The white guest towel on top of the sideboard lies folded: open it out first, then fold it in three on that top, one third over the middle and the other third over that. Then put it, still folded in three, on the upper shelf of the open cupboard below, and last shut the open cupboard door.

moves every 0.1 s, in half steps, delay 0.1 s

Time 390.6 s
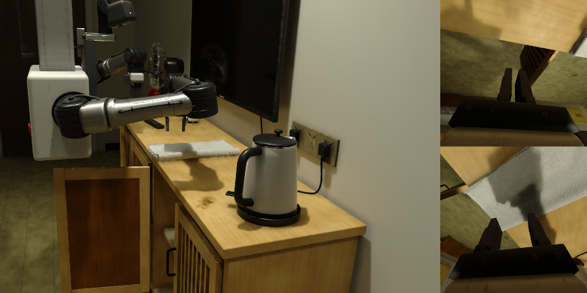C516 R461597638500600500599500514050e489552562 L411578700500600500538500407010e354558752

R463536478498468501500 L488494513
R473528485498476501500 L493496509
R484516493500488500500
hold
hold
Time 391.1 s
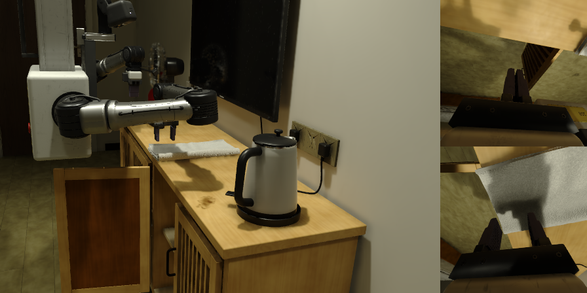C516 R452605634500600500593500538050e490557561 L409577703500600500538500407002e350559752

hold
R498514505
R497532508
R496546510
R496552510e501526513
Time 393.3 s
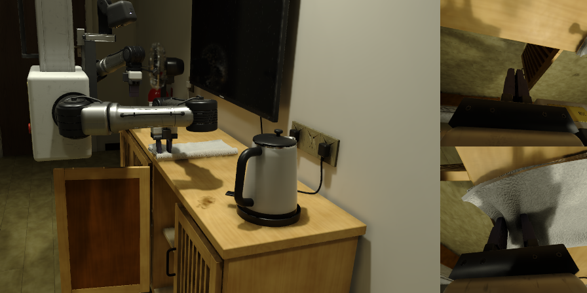C516 R451619636500600500592500538028e490564565 L409577703500600500538500407002e350558752

R499506498498500501492
hold
R497506499500500500493
hold
hold
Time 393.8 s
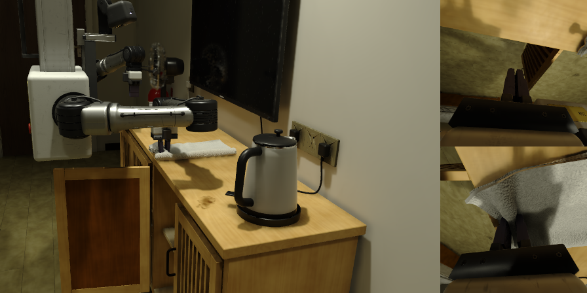C516 R451619636500600500592500538013e490564565 L409577703500600500538500407002e350558752

hold
R499506498498500501494
hold
hold
R503480501500508500500
R507452501500514500500
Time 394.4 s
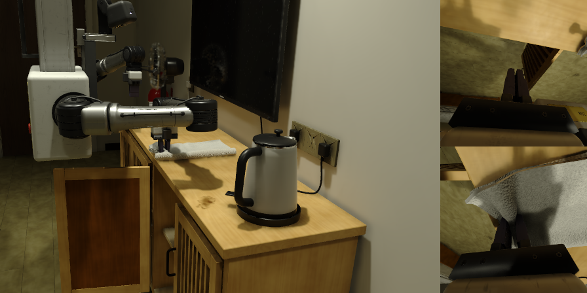C516 R451619636500600500592500538012e490564565 L409577703500600500538500407002e350558752

R516422502500524500500
R522402500500530500500
R523394493500536500500
R524402484500538500500
R527412470500540500500
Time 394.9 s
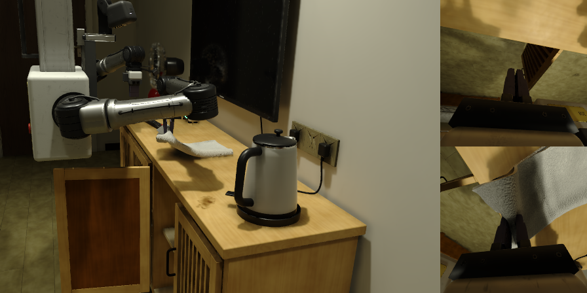C516 R456596635500600500599500514012e489552561 L409577703500600500538500407002e350558752

R531420458500540500500
R533426448500542500500
R535434441498540501500e490458431
R534438439498540501500
R531442438500540500500
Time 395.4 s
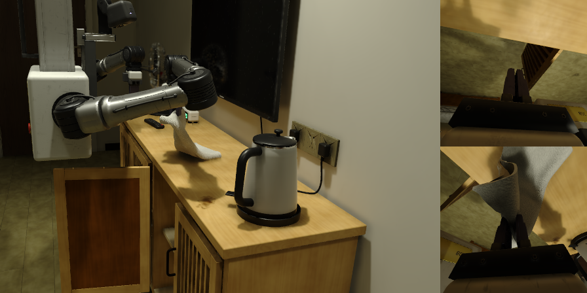C516 R464576623500600500598500479012e487541547 L409577702500600500538500407002e350558752

R528446441500540500500
R525448443500540500500
R522450446500540500500
R522454446498540501500
R520458447498540501500
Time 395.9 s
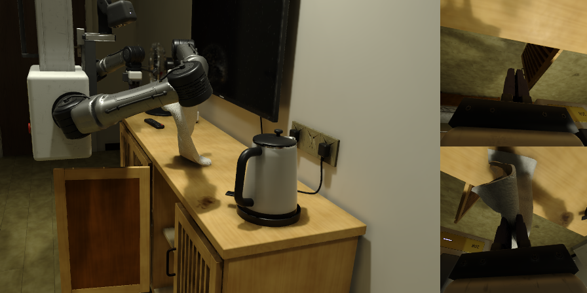C516 R470564609500600501586500449012e483535530 L409577702500600500538500407002e350558752

R517460446499542498500
R515464445499540498500
R515468445500538500500e476488449
R512476454500534500500e479490457
R508484467500526500500
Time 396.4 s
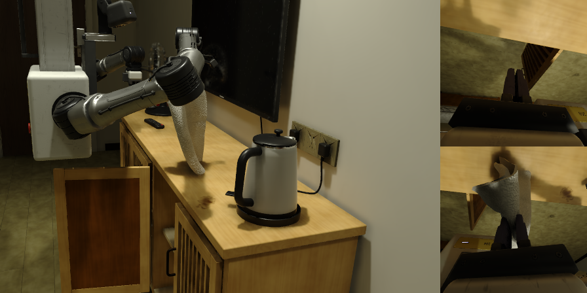C516 R475553593500600501561500421012e477532516 L409577702500600500538500407002e350558752

R504492483498514501500
hold
hold
R500500500500502500500
hold
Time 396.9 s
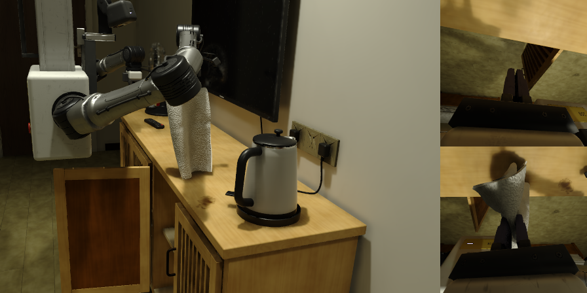C516 R476551590500600500554500416012e475531513 L409577703500600500538500407002e350558752

hold
hold
B498500500
B491500500
R499500498500502500500 B480500500
